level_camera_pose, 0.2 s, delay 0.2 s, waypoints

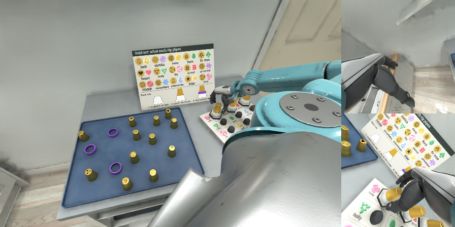R 226 504 535, 0 100 0, -44 0 90, 62, tips 15 8 125, 21 85 126, 4 84 125. L -507 -20 29, 0 100 0, 79 0 -62, 96, tips 15 12 123, 21 -106 124, 4 -106 125. Base. Head -52 46. Camera 1407, 0 72 69, 100 0 0
R557626384500600500456500590062t500500500i500500500m500500500 L373495257500600500579500438096t500500500i500500500m500500500 B500500500 E500500

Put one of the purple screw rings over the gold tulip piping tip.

R557625384500600500456500590064t500498500i500501500m500501500
